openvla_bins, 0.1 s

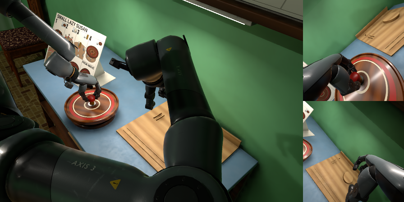R 19 -1 711, -5 76 65, 55 -52 65, 27, tips 17 17 108, 27 76 109, 6 44 75, -13 40 67. L -268 -17 1043, -6 75 65, -81 35 -48, 25, tips 18 -26 123, 25 -68 124, 6 -67 124, -14 -43 56. Base. Camera 776, 4 -76 -65

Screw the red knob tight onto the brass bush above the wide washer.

128 128 128 128 128 128 72 128 128 128 128 128 128 128 128 128 128 128 128 128 128 128 127 139 136 27 128 128 128 128 128 128 128 128 128 128 128 128 128 128 128
